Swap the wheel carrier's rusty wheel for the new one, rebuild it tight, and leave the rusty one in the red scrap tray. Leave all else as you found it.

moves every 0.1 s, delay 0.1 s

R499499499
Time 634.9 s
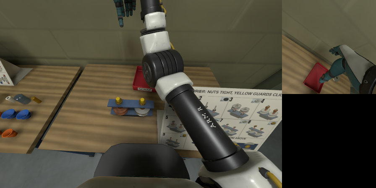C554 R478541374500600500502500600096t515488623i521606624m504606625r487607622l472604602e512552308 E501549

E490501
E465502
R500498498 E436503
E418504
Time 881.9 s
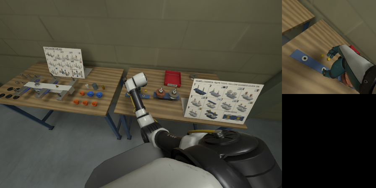C550 R495651388500600500511500599054t515512624i524581625m506581625r490540566l478539560e511626290 E478550

R529476499
R529476499
R529478498
R531485497
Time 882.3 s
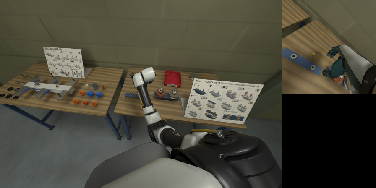C550 R508640388500600500510500599054t515512624i524581625m506581625r490540566l478539560e519627293 E478550

R533493496
R535496496
R536495497
R536494496
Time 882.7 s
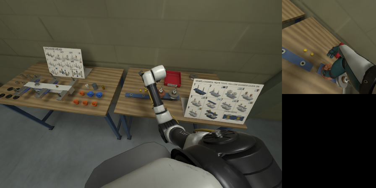C550 R522637388500600500510500599054t515512624i524581625m506581625r490540566l478539560e533628295 E478550

R534495496
R525500496
R515503498
R510505498
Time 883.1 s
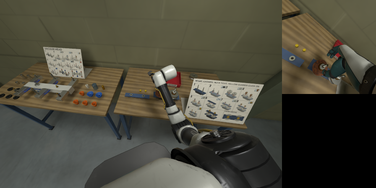C550 R535637387500600500510500599054t515512624i524581625m506581625r490540566l478539560e549627295 E478550

R508507498
R505511498
R502515499
R500517500
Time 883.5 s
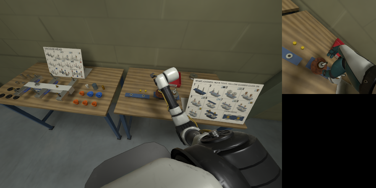C550 R538641386500600500510500599054t515512624i524581625m506581625r490540566l478539560e555628292 E478550

R499516500
R498509499
R499502499
hold
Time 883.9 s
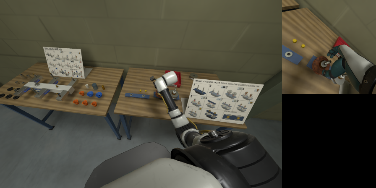C550 R538647387500600500510500599054t515512624i524581625m506581625r490540566l478539560e554629290 E478550

hold
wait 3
R499504499t500503500i500499500m500499500
R499510500t500510499i500495499m500496499r500500498l501500499
R499513499t500504500i500498500m500498500r500500499l501500500
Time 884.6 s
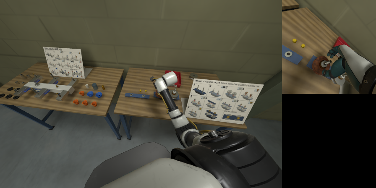C550 R538649387500600500510500599052t515514624i524580625m506581625r490540566l478539560e554629290 E478550

R500511499t501510499i499494500m500494499r500500498l500500498
R500508499t500497501i500501501m500500501r500500501l500500501
R499505499t500496500i500501500l500500501
R499502499
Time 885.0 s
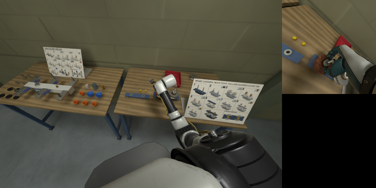C550 R538653387500600500510500599042t515519624i523577626m506577625r490540565l479539559e554630288 E478550

Rm500501500
Rt500499500
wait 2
R499499499
hold
R499500499
R499500499
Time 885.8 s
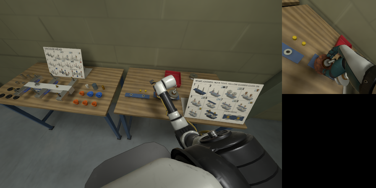C550 R538654387500600500510500599048t515515624i524578625m506579625r490540566l479539560e554630288 E478550

R499500499
R499500499
R499500499
R499500499
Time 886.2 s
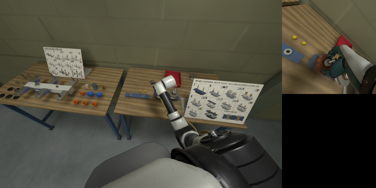C550 R538655387500600500510500599048t515515624i524578625m506579625r490540566l479539560e553630288 E478550

R499501499
hold
R499498499
hold
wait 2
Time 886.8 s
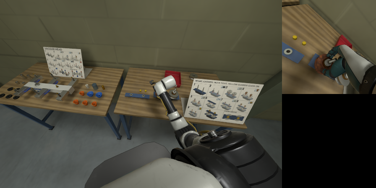C550 R538655387500600500510500599048t515515624i524578625m506579625r490540566l479539560e553630288 E478550

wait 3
R500499499
R500500499
hold
R499500499
hold
hold
Rt500505500i500495500m500495500
hold
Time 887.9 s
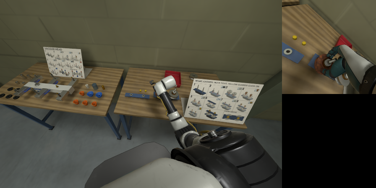C550 R538655387500600500510500599048t515515624i524578625m506578625r490540566l479539560e553630288 E478550

Ri500495500m500495500
Rt500504500i500496500m500495500
Rt500504500i500496500m500495500
Rt500505500i500496500m500495500
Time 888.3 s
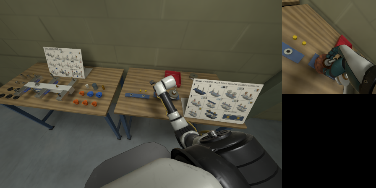C550 R538655387500600500510500599038t515518624i524571625m506571625r490540566l479539560e553630288 E478550

Rt500505500i500496500m500495500
Rt500505500i500501500m500495500
Rt500506500i500501500m500501500
Rt500506500m500501500
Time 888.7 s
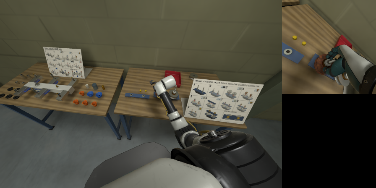C550 R538655387500600500510500599032t515521625i524570625m506567626r490540566l479539560e553630288 E478550

Rt500504499i500498500m500497499
R499500499t500507498i500496499m500493498r500500498l500500498
Rt501510498i499494499m500492498r500500497
Rr500500497l501500497
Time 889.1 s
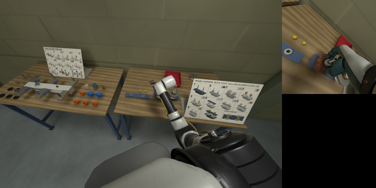C550 R538655387500600500510500599030t515523624i524569625m506567625r490540565l479539559e553630288 E478550

R499499499r500500497
Rr500500497l501501497
Rr500500497
hold
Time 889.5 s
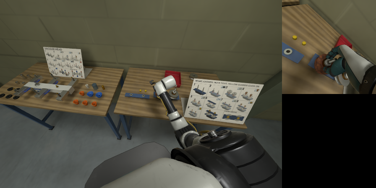C550 R538655387500600500510500599029t515523625i523568625m506567626r490540561l479540555e553630288 E478550

Rr500501497l500500498
hold
R499498499
Rr500501498l500501498
R499499499
hold
